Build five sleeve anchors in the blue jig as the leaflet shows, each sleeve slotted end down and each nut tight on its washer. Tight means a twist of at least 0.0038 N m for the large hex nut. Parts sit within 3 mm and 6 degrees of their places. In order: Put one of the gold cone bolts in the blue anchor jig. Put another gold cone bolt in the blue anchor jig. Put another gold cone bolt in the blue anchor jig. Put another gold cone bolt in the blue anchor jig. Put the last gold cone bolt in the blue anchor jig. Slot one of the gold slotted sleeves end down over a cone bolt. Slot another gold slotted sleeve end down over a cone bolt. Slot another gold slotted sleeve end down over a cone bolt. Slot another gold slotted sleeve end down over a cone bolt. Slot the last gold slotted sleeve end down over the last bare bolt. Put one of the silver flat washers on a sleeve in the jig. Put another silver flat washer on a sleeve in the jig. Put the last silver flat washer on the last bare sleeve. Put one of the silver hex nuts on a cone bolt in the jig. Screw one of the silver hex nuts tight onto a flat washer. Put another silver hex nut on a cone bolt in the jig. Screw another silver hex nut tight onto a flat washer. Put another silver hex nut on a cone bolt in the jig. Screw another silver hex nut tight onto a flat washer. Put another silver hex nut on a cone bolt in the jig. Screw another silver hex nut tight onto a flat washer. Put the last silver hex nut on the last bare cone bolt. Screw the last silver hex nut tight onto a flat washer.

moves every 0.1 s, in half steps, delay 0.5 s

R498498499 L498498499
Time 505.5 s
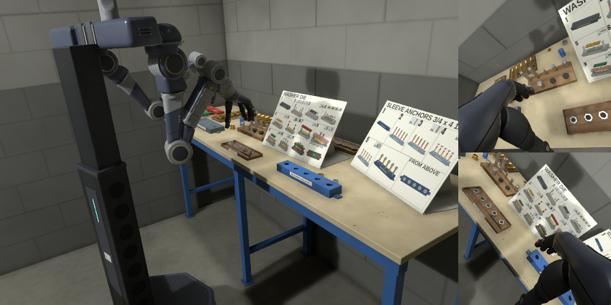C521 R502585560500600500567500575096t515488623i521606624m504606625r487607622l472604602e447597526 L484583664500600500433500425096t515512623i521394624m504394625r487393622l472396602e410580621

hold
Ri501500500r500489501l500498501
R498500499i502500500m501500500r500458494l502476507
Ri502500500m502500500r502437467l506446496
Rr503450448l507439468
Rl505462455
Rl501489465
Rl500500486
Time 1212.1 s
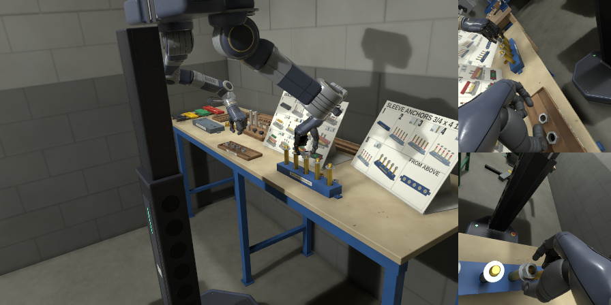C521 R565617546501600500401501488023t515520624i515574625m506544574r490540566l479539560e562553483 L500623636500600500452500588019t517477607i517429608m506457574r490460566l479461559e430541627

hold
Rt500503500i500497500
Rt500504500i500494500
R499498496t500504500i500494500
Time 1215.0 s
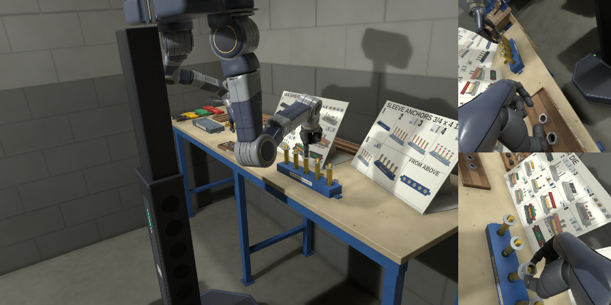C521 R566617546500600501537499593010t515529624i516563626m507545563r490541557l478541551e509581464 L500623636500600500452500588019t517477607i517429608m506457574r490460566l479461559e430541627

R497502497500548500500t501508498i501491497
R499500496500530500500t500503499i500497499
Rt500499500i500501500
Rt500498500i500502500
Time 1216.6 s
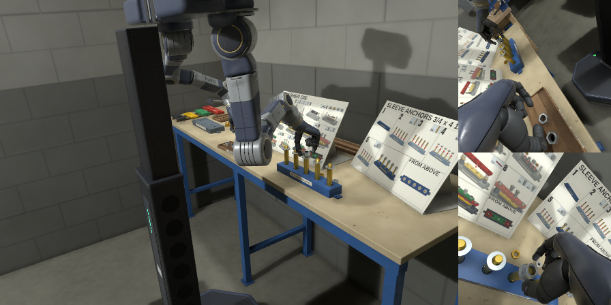C521 R567617546500600500595500532025t515519624i515575626m507543572r490541561l478540557e510581465 L500623636500600500452500588019t517477607i517429608m506457574r490460566l479461559e430541627

R501500498502412500500r500500502
R501500496500404500500l501499501
R499500496500398500500
R497500497500396500500
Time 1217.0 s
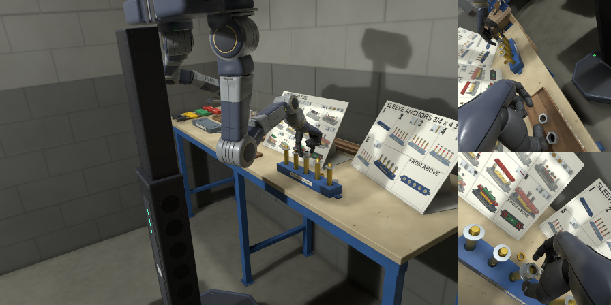C521 R566617546500600499581501559025t515519624i515575626m507544574r490540563l478540558e498581470 L500623636500600500452500588019t517477607i517429608m506457574r490460566l479461559e430541627

R497500497500394500500
R497498497500394502500
R497496497499394502500
R498498499498394500500
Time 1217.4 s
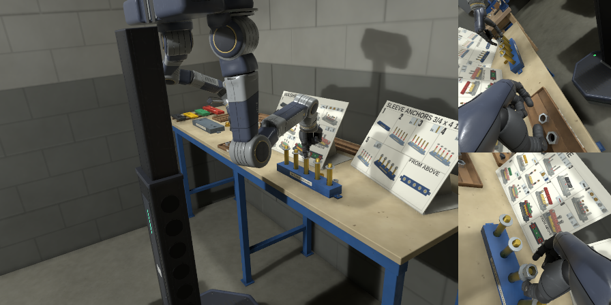C521 R566617546501600499519501598025t515519624i515575626m507544574r490540566l479539559e521578459 L501623636500600500452500588019t517477607i517429608m506457574r490460566l479461559e431541627

R498498499500394500500
R497498497500396502500
R497498497500398500500t500504500i500496500e542442593
R497498497500406500500i500495499
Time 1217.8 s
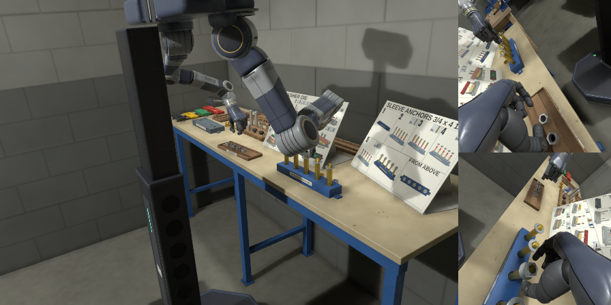C521 R566617546501600500451501587025t515519624i515575626m507544574r490540566l479539560e543569459 L501623636500600500452500588019t517477607i517429608m506457574r490460566l479461559e430541627

R499498496500422500500t500503500i500497500
R499498496500454500500t500502500i500496500
Rt501506499i501493499m500500498r500500498l500501498
Rt500501500i500500499m499500500r500500501l500501500
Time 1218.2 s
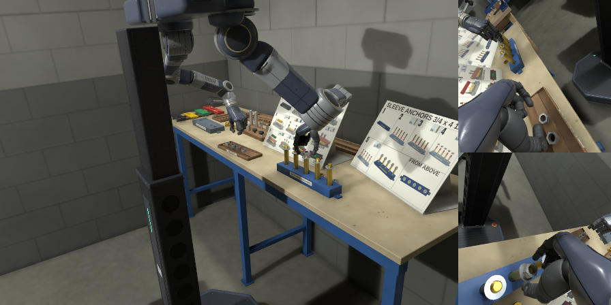C521 R566617546500600500401500515025t515519624i515575626m507544574r490540566l479539560e561553481 L501623636500600500452500588019t517477607i517429608m506457574r490460566l479461559e430541627

R501500496500500500500t500499500i500503500m500500501r500500501
Rr500500501l500500501
hold
Rt500503500i500497500
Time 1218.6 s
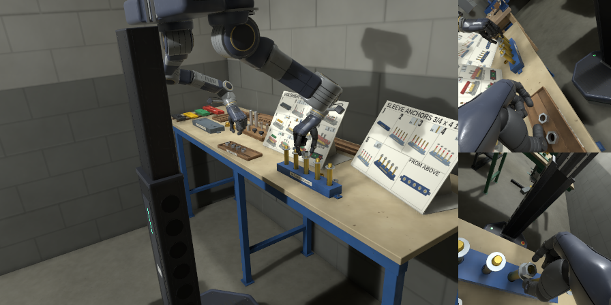C521 R565617546500600500405500469020t515522624i515571625m507544574r490540566l479539560e563549490 L500623636500600500452500588019t517477607i517429608m506457574r490460566l479461559e430541627

Rt500504500i500496500
Rt500504500
Rt500504500i500496500
Ri500496500
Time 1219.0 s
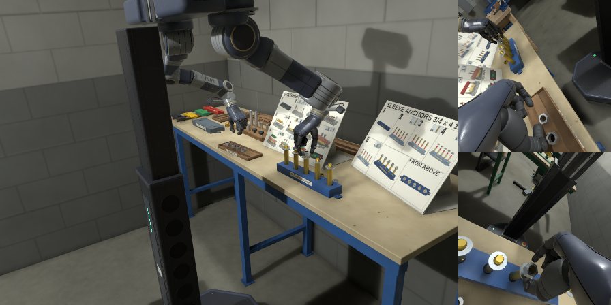C521 R566617546500600500405500468019t515523624i515571625m506543574r490540566l479540560e563548490 L500623636500600500452500588019t517477607i517429608m506457574r490460566l479461559e430541627

Rt500503500i500496500
Rt500499500i500496500
Rt500502499i500498499m500500499
Rt501507498i501494498m500500497r500500498l500500498
